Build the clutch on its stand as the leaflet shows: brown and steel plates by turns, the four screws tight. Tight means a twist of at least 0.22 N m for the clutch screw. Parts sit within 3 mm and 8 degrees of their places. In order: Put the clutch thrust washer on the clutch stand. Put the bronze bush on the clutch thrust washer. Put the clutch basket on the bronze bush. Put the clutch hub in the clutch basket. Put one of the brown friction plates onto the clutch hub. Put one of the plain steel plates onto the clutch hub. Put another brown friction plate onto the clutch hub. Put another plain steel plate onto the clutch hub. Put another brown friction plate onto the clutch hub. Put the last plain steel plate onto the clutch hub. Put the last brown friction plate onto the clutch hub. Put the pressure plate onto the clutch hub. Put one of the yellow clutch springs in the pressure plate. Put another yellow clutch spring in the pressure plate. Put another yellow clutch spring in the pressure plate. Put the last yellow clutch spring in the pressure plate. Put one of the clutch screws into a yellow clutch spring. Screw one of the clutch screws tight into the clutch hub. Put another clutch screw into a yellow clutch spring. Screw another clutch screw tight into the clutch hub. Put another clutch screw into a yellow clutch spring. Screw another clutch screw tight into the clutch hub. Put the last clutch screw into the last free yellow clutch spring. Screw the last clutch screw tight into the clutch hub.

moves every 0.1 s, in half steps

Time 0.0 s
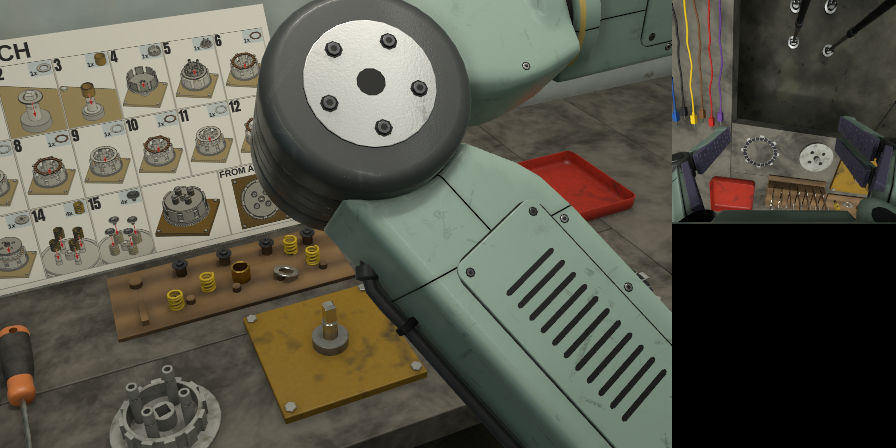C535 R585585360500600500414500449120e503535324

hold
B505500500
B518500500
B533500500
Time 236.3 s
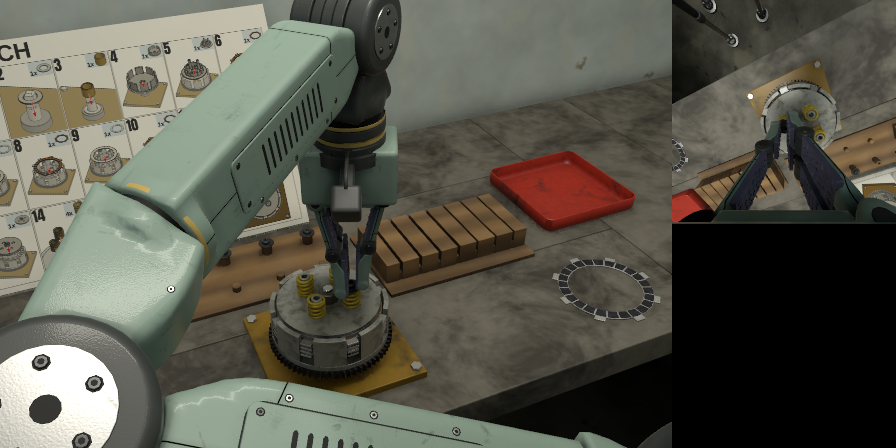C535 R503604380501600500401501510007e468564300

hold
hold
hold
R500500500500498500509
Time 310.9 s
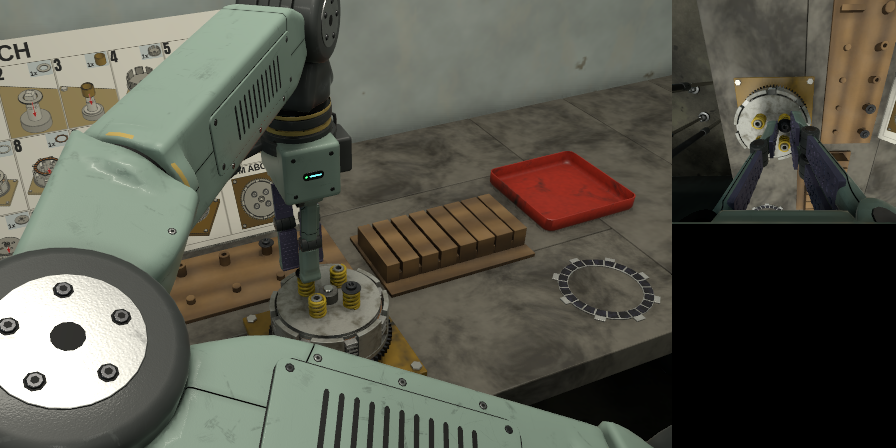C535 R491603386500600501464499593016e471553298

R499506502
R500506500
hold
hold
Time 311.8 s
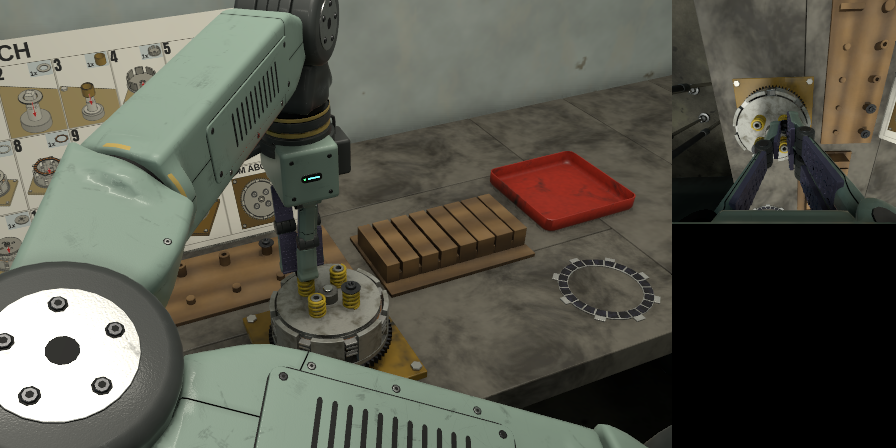C535 R491603386500600501470499596007e471555298

R500502500500578500500
R500502500500598500500
R500504500499610502500e493522508
R500504500499608502500e499508504
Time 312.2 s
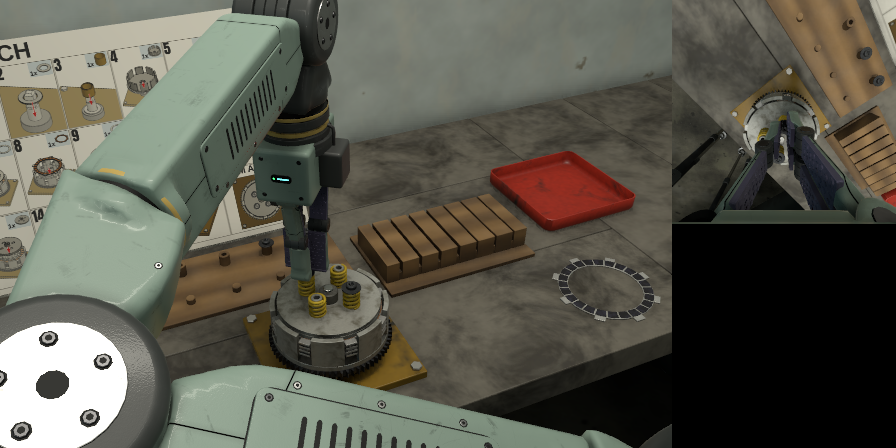C535 R491603386500600501536499593007e469560299

R500504500500610500500
R500504500500608500500e499502502
R499504502500608500500
R502504501499610502500e501494503
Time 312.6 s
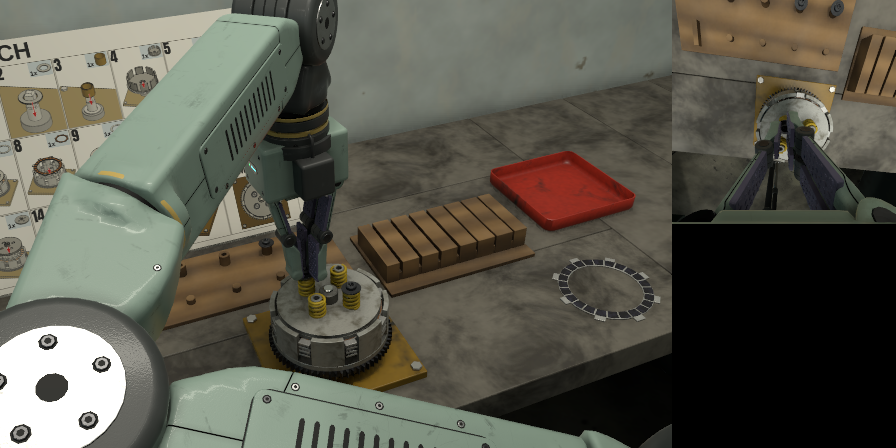C535 R491603386500600501592500539007e468562300

R502504501500608500500e502494501
R502504501500610500500e499500502
R502504501500610500500e502498501
R502502501500610500500
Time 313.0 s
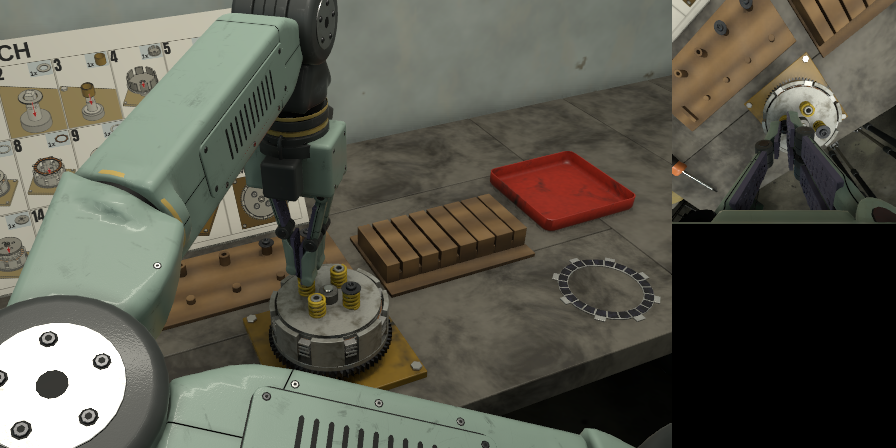C535 R491603386500600501593500462007e469561300

R502502501500610500500e503496499
R502502501500608500500
R503502499499610502500e497506501
R500502500500610500500e501498498
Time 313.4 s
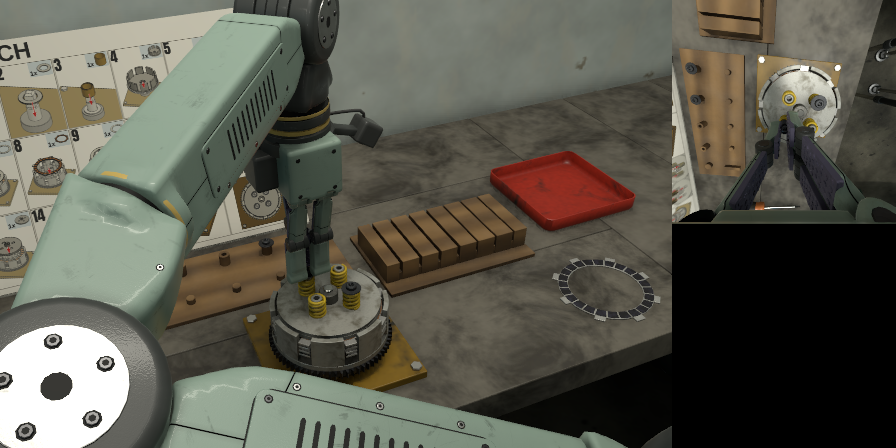C535 R491603386500600500536500407007e469562301

R501502498500608500500
R501502498500610500500e501496496
R500502500500608500500e501496498
R501502498500608500500e501494498
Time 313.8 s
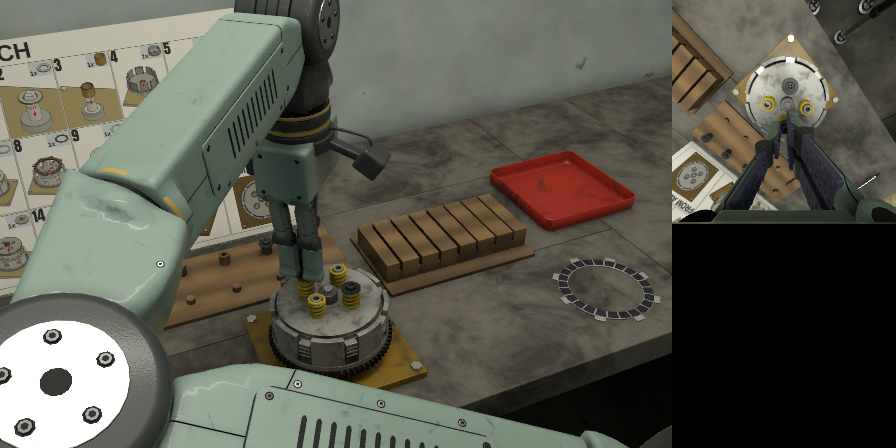C535 R491603386500600500458500409007e469561300

R500502500500608500500e501498498
R501502498500610500500
R500502500500606500500e497508501
R500502500500604500500e500498500
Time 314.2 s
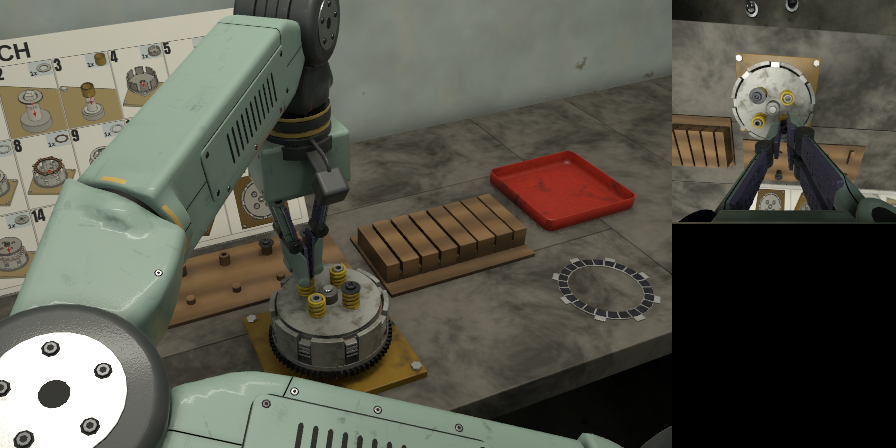C535 R491604386500600500406501467007e468562300

R500502500499586502500
R500502500500564500500
R500500500500536500500
hold
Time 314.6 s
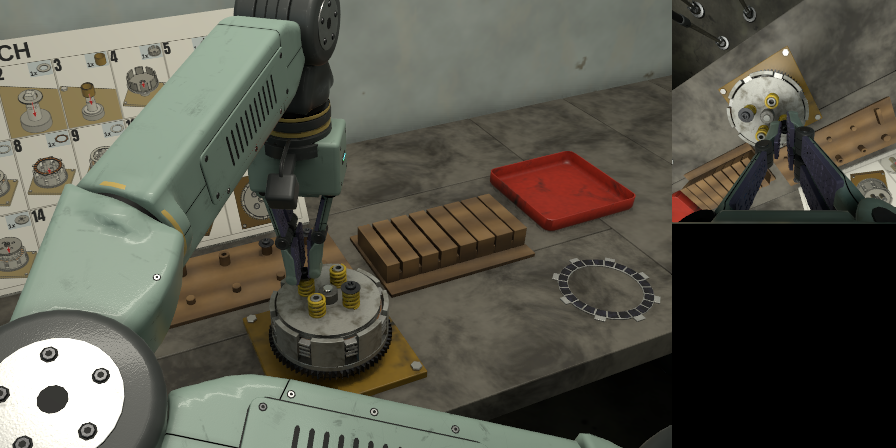C535 R491604386500600500401500515007e468564301

hold
hold
R500500500500500500509
R499498502
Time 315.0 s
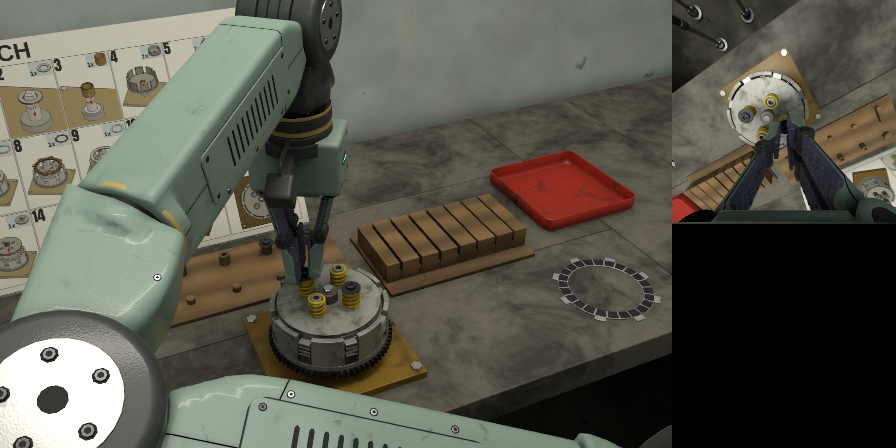C535 R491604386500600500401500516009e468564301

R499496502
R498496499500494500500
R500498500500474500500
R500500500500450500500
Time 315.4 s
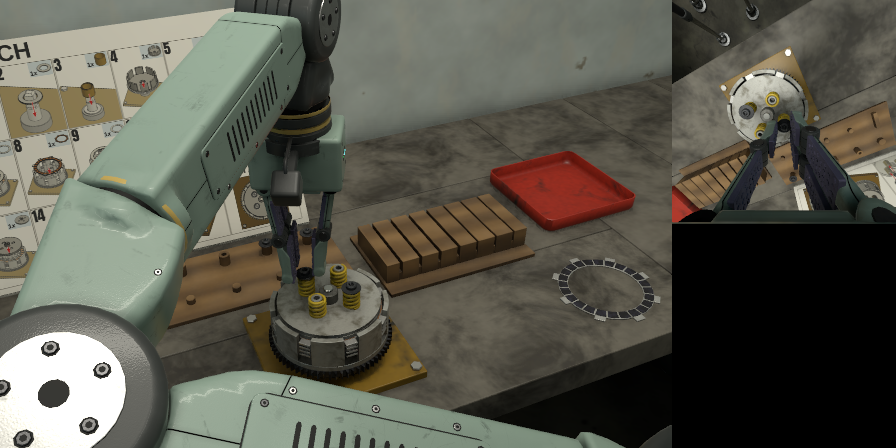C535 R491603386500600500400500503016e468563301

R500500500500424500500
R500500500501404498500e510462489
R500500500501396498500
R500500500500392500500
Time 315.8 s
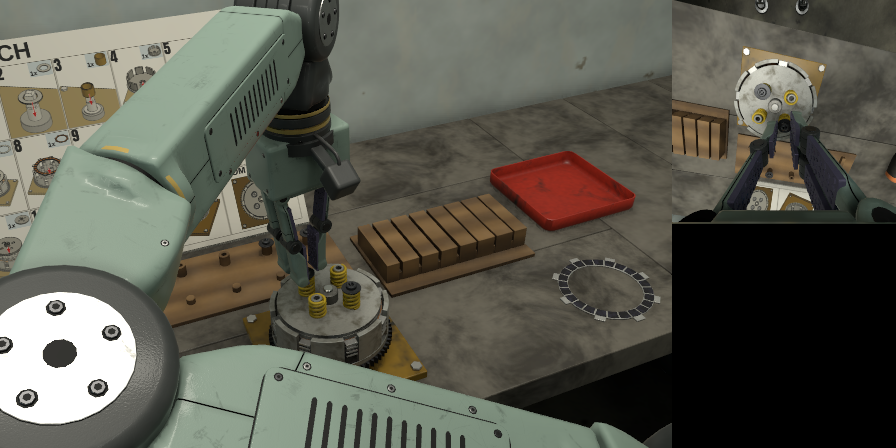C535 R491603386500600500422500438016e470556299

R500500500500392500500
R499500502500392500500e505490497
R499500502500394500500
R499500502500392500500e500504500
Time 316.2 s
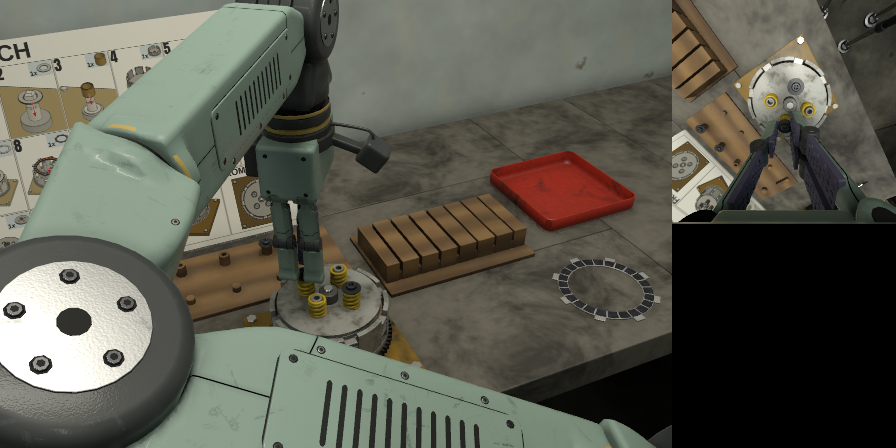C535 R491603386500600500491500400016e472552298

R498498499500392500500
R500500500501394498500e496508499
R500500500500394500500e497504497
R500502500500394500500e496510499
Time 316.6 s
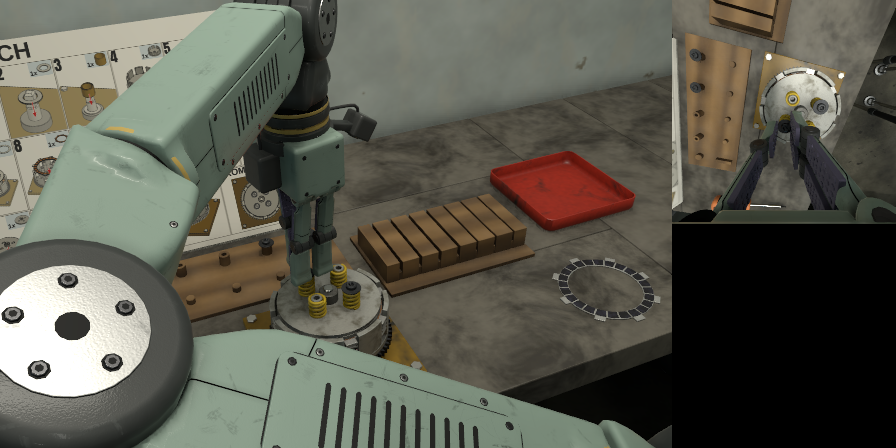C535 R491603386500600500565500424016e472552298

R499500497500394500500e501498498
R500500500500392500500e496506499
R500500500500392500500
R500500500500394500500e501498498
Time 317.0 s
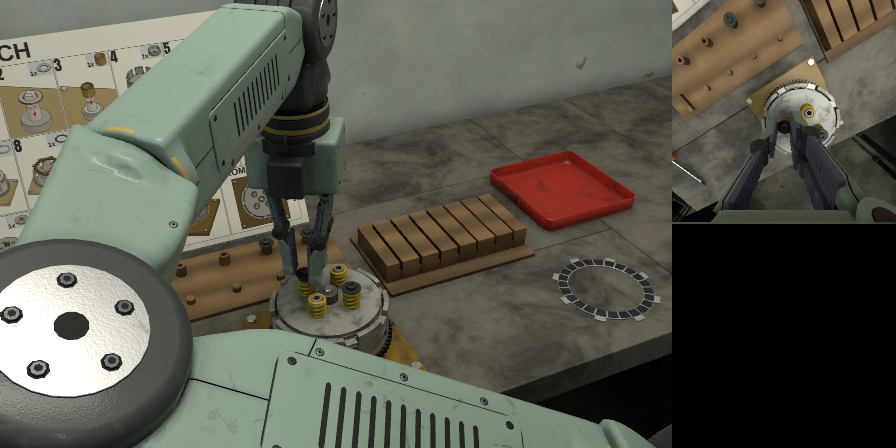C535 R491603386500600500600500494016e472552298

R501498498500392500500e501500498
R501500498501394498500e498506499
R501500498500392500500e501500498
R501500498500390500500e498502499
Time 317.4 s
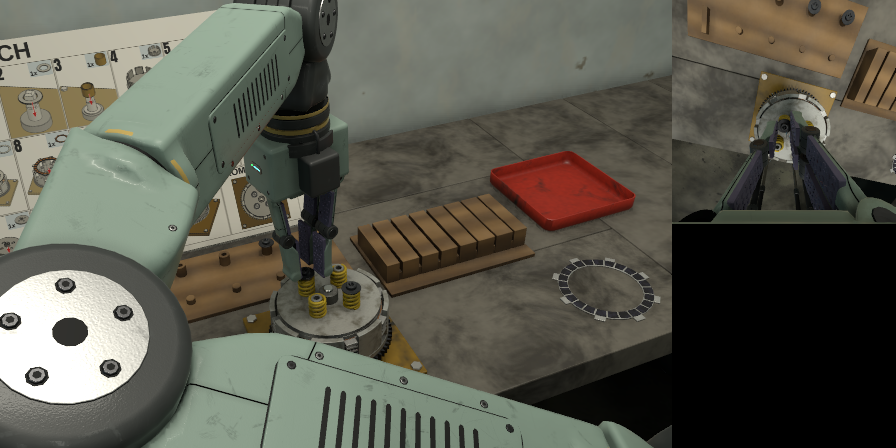C535 R491603386500600500575500566016e472552298

R500500500500392500500e500500500
R500500500500392500500e499504502
R500500500500394500500e500500500
R502500501501394498500e503490497
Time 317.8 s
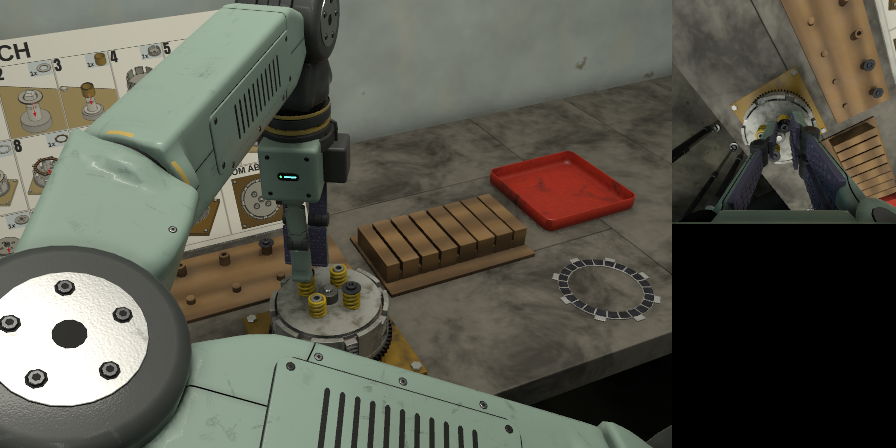C535 R491603386500600501504499600016e472552298

R501500498500412500500e498502499
R501500498500434500500
R500504500500464500500
R500506500500486500491
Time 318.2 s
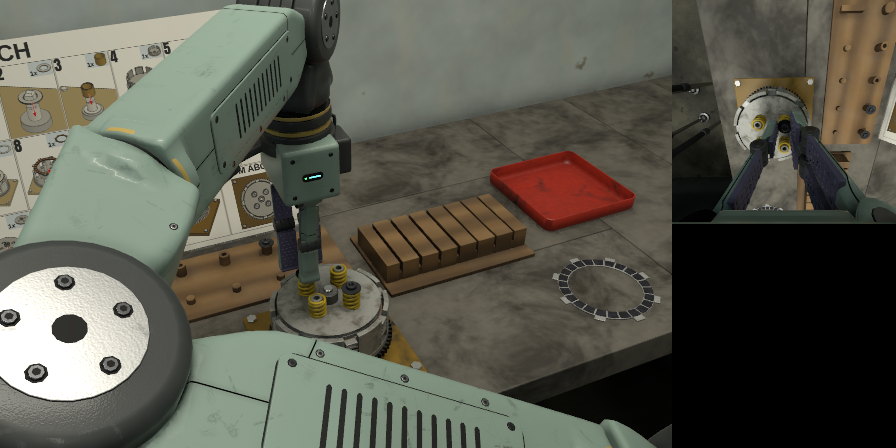C535 R491603385500600501464499593016e472552297

hold
R500504500
hold
hold
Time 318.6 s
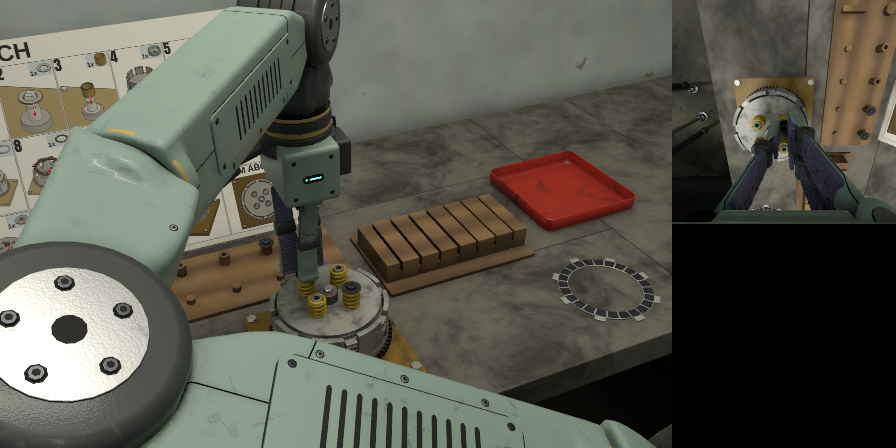C535 R491604386500600501464499593008e472552297

R500502500498502499497
hold
hold
hold
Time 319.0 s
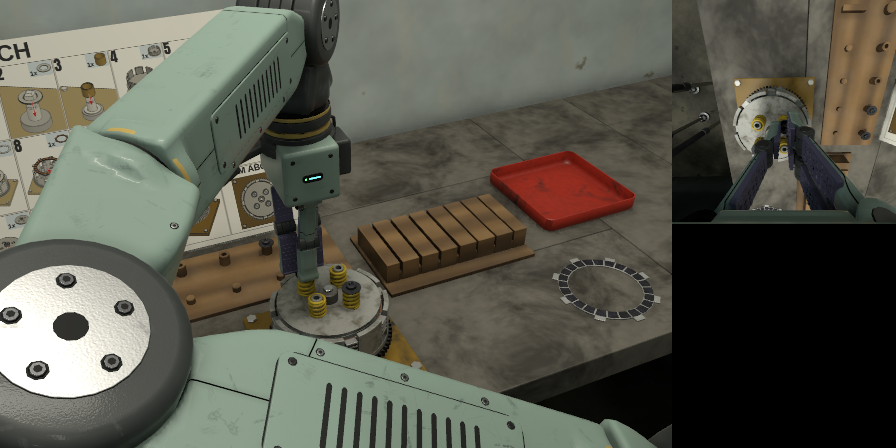C535 R491604386500600500464500593007e472552298

R500502500500524500500e493518502
R500502500500552500500
R499502502500578500500
R499502502500598500500
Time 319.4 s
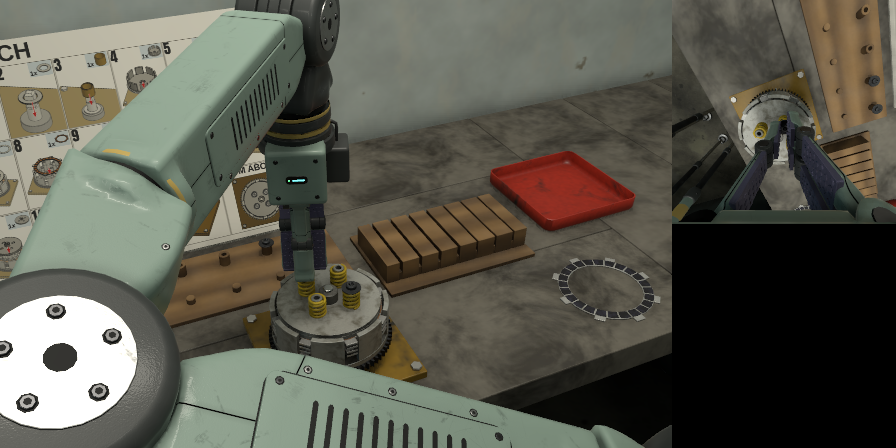C535 R491604386500600500507500600007e470556298

R499502502500608500500
R500502500500608500500e494520504
R500502500500608500500e497508501
R500502500500610500500
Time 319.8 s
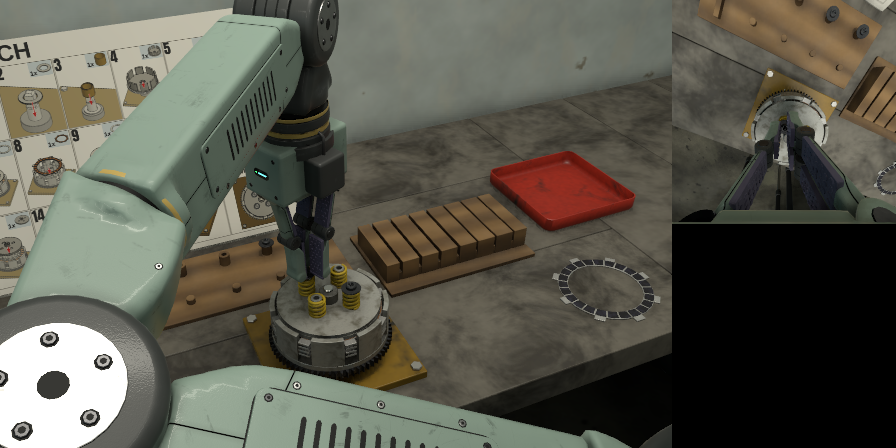C535 R491604386500600500577500564007e469561300

R500502500500608500500e500500500
R500502500500606500500
R500502500499608502500e502496501
R499502502500606500500e502494501
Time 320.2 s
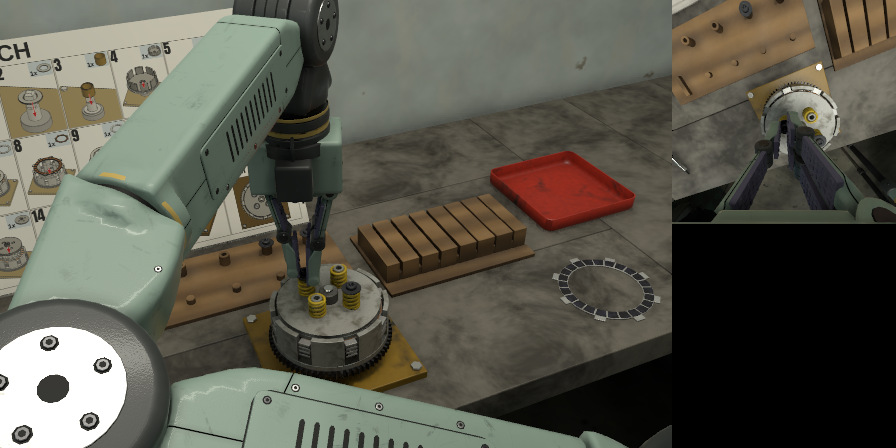C535 R491604386500600500600500491007e469561300

R500502500500608500500e499502502
R502502501500610500500e500498500
R502502501500606500500
R502502501500608500500e502494501
